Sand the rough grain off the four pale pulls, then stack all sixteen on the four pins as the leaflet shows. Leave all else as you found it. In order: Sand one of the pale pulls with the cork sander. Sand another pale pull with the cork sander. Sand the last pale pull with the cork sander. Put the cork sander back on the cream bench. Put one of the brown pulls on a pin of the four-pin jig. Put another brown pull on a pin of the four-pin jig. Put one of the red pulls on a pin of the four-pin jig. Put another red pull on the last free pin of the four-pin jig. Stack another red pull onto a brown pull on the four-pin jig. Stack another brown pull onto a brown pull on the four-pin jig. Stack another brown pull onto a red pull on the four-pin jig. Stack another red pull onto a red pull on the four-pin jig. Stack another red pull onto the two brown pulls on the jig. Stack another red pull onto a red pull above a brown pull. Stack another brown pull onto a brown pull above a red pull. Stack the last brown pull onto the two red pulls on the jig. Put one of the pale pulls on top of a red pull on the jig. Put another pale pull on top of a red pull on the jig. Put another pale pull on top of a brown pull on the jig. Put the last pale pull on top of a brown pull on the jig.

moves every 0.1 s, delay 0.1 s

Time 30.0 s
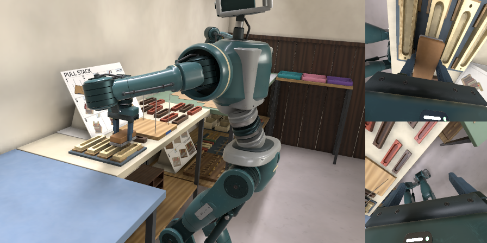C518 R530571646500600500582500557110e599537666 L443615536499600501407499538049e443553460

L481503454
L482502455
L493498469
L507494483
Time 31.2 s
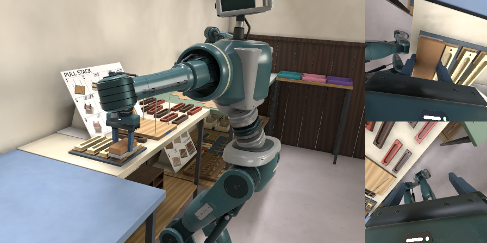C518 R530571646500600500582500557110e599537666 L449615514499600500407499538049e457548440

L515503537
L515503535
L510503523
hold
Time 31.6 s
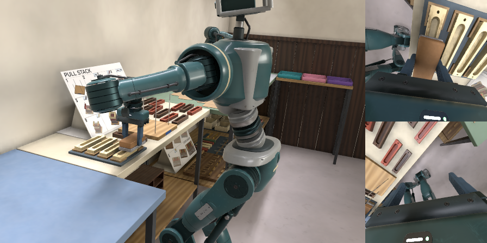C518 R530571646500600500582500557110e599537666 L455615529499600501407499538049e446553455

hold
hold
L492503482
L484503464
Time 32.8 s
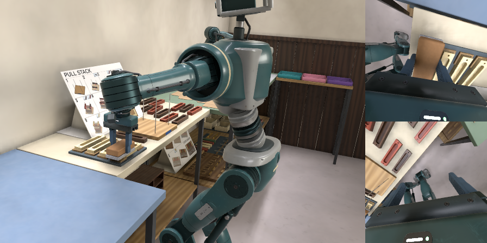C518 R530571646500600500582500557110e599537666 L448615511499600501407499538049e459547438

L523504555
L520504548
L505504512
L489504472
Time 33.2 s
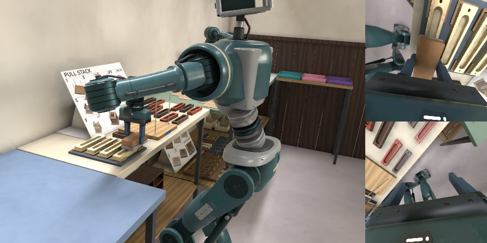C518 R530571646500600500582500557110e599537666 L457615533499600500407499538049e444554459

L479504448
L477504443
L476504444
L478504449
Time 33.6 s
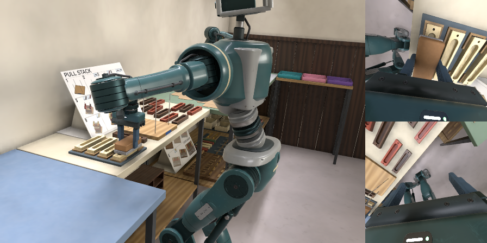C518 R530571646500600500582500557110e599537666 L451615518500600501408499538049e455549443

L495504486
L511504527
L521504552
L523504556e458519551
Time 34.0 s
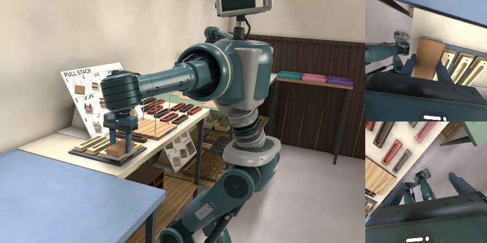C518 R530571646500600500582500557110e599537666 L448615511499600501407499538049e459547438

L524504555e462519557
L520504548e471517553
L505504512
L488504472
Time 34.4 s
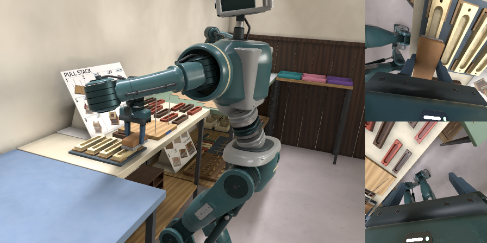C518 R530571646500600500582500557110e599537666 L457615533499600500407499538049e444554459

L479504448
L477504443
L476504443
L479504451
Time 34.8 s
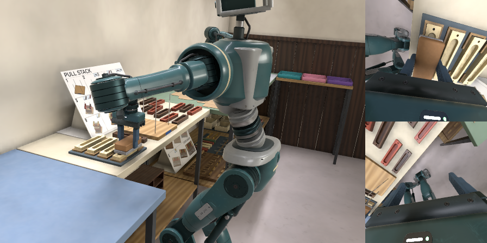C518 R530571646500600500582500557110e599537666 L450615518499600501407499538049e455549443

L494504486
L511504527
L522504552
L523504556e459521551
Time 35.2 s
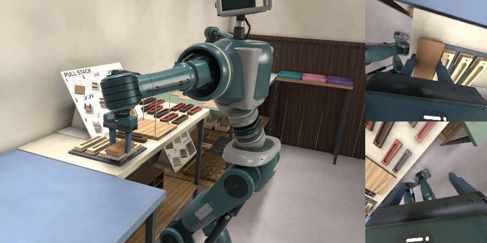C518 R530571646500600500582500557110e599537666 L448615511499600501407499538049e459547438

L523504555e462519557
L520504548
L506504512
L489504472
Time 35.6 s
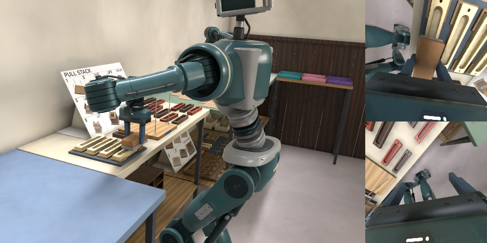C518 R530571646500600500582500557110e599537666 L457615533499600500407499538049e444554459

L479504448
L476504443
L476504444
L478504448
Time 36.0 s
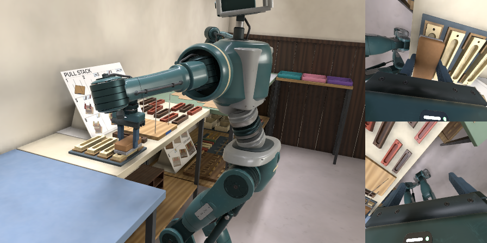C518 R530571646500600500582500557110e599537666 L451615518499600501408499538049e455549443

L493504483
L508504520
L518504543
L520504547e464517540
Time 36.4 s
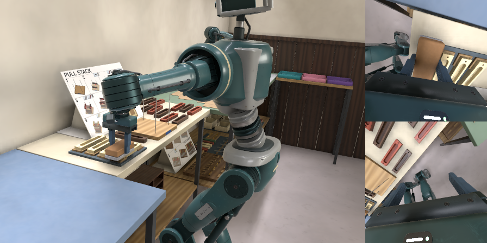C518 R530571646500600500582500557110e599537666 L447615510499600501407499538049e460546437

L520504546
L518504544
L512504529
hold
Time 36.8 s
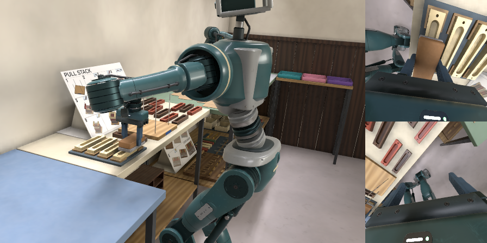C518 R530571646500600500582500557110e599537666 L455615528499600501407499538049e447553454

hold
hold
L500496500
L498489500
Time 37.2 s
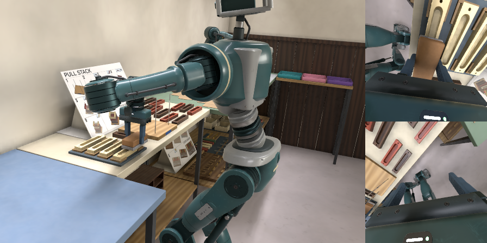C518 R530571646500600500582500557110e599537666 L456615531499600501407499538049e445554457

L489485501
L480488501500499500500
L470492500
L463495500500498500500
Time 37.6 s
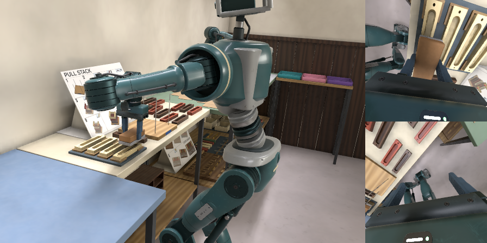C518 R530571646500600500582500557110e599537666 L452610531500600501407499537049e445552456

L457497500500498501500
L453499500500498501500
L450500500500498501500
L448501501500497500500e494497510
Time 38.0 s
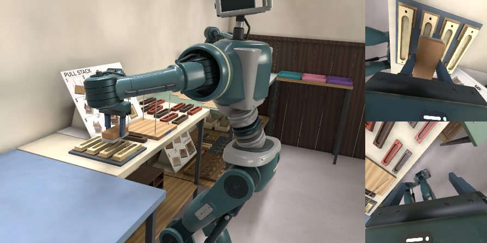C518 R530571646500600500582500557110e599537666 L435609531500600500406500535049e445551457

L447502501
L447503500500498501500
L447504500500497501500
L448505500500497501500
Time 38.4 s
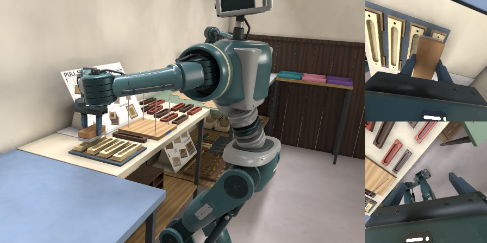C518 R530571646500600500582500557110e599537666 L413610531500600500405500532049e442550462

L449505501500498501500
L452505501500498501500
L455506501500498501500
L458506501500498501500
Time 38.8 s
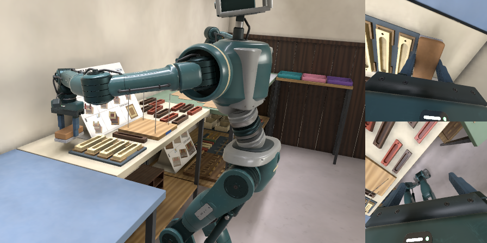C518 R530571646500600500582500557110e599537666 L392612531500600500404500528049e438552472

L464505501500498501500
L471504501
L482504500500499501500
L491504500
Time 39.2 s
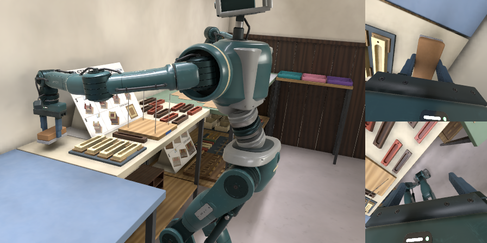C518 R530571646500600500582500557110e599537666 L377614531500600500403500526049e436553485

L497510500
L499516501e501503504
L500516500
L500511500
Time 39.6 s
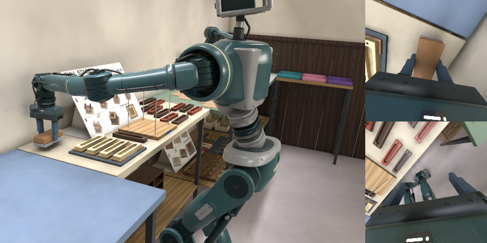C518 R530571646500600500582500557110e599537666 L375618531500600500403500525049e435554488

L500507500
L500504500500500500517
L500502500
hold
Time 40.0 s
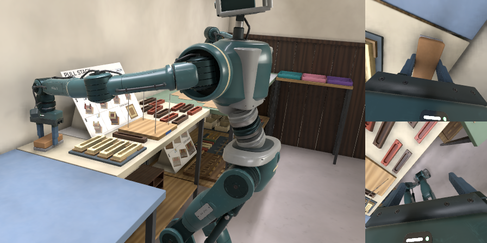C518 R530571646500600500582500557110e599537666 L374622531500600500403500525052e436555489

hold
hold
hold
R496507508500505500460 L500492500
R492515516500511500460 L500484500
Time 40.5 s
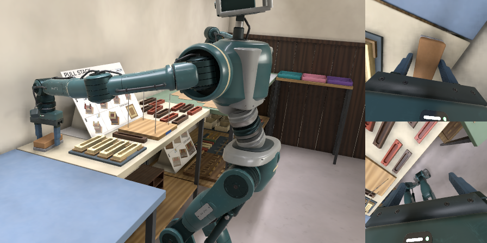C518 R530571646500600500582500557110e599537666 L374622531500600500403500525066e436555489

R488523524499515500460 L500476500
R485527528500518501460 L502472500
R482531532500519501460 L510470496500502500500
R481533534500520500462 L520470492500505500500
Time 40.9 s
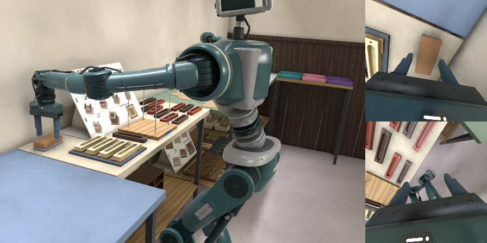C518 R526580655501600499592500539083e598538666 L375613531500600500403500525066e435552486

R480535536500520500500 L529472488500507500500
R480536537501520501500 L535473486500509500500
R480537538501520501500e481502506 L541473484500511499500e512488459
R480536536500520501500 L545474483500512499500e515486459
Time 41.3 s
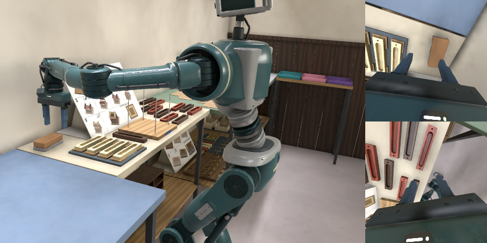C518 R518594670501600499599499511047e592540668 L386601527499600500406499534066e438548472

R481534534500520501500 L548475482500512499500e517488461
R482533532501520500500 L550476481500513499500
R485529527501519500500 L550476481500513499500
R487525522501517501500 L550477480500513499500
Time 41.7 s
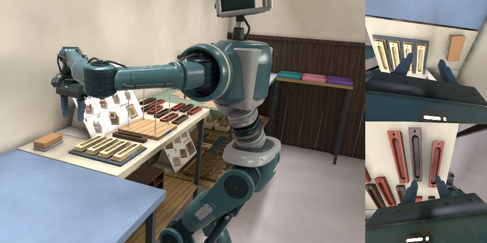C518 R510609684501600499598499482045e582542671 L405590520498600501414498550066e445543455

R491518514500513501500 L549477481500513499500
R495512507500509501500 L549478481500513499500
R498507502 L547479482500512498500
L544480483499511499500
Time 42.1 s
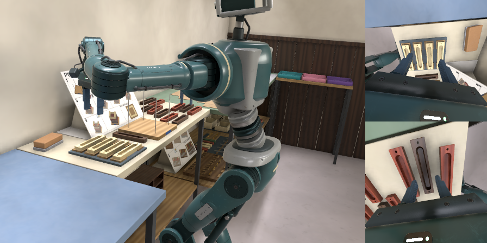C518 R507618691501600499593499463045e576545671 L425581512498600501424498565066e454541443

L539483485499510499500
R500500500500501500500 L534486487500509499500
L525489490500507499500
L517493494500505499500
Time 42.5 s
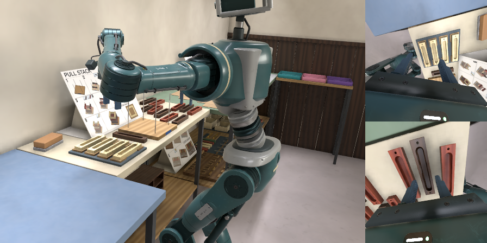C518 R506618691500600499593500462045e576545671 L442573505498600500435499576066e462539435

L509497497
hold
hold
hold
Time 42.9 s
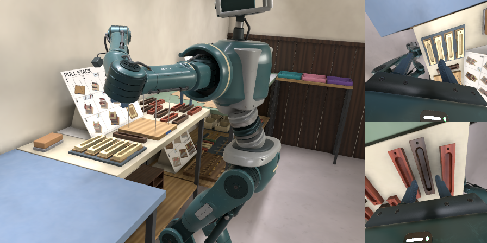C518 R506618691500600499592500462045e576545671 L447572503499600500438499578066e464539433

R501504501
R501509501500499500500
R501513501
R500514500
R500510500
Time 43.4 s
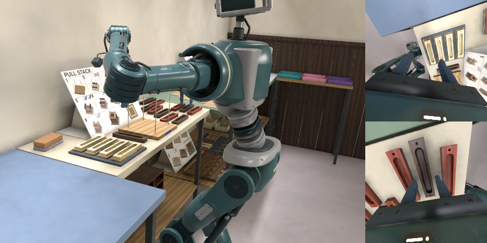C518 R507621691500600499593500462045e576546671 L447572503499600500438499578066e464539434

R500507500500500500475
R500504500
hold
hold
